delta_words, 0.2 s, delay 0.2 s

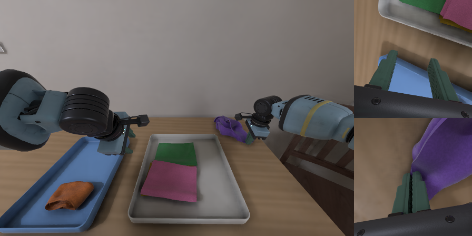R 354 409 436, 1 99 11, 13 -11 99, 2. L -162 290 300, 4 87 50, 0 50 -87, 45. Base. Head 0 32. Camera 1185, 0 53 85, 100 0 0

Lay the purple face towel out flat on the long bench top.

R up 4 away 1 tipaway 0 close 2 L right 0 B500500500
